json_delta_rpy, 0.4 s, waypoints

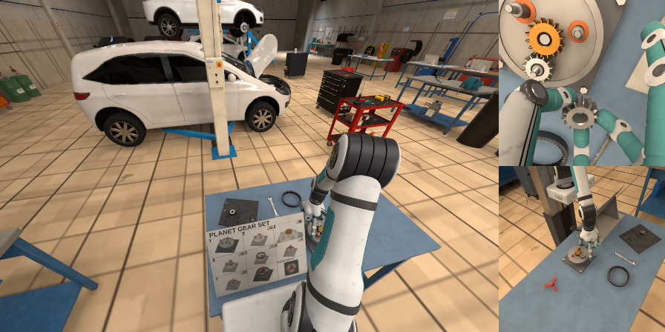R 451 -250 114, 0 1 -100, 56 83 1, 32, tips 0 -23 146, 91 -30 145, 14 19 146, -16 21 147, -90 -29 145. Base. Camera 26 166 883, 76 -18 -63, -23 -97 0

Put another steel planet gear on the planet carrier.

{"arm": {"position": {"x": -64.9, "y": -25.7, "z": -2.1}, "rotation": {"roll": -0.2, "pitch": 0.1, "yaw": -1.9}, "grip": 0.11, "thumb": {"thumb_x": 0.0, "thumb_y": 10.4, "thumb_z": -4.9}, "index": {"index_x": -0.2, "index_y": 0.0, "index_z": 0.1}, "middle": {"middle_x": -5.7, "middle_y": -5.3, "middle_z": -3.1}, "ring": {"ring_x": 6.2, "ring_y": -9.3, "ring_z": -4.8}, "little": {"little_x": 0.3, "little_y": 0.2, "little_z": 0.2}}}
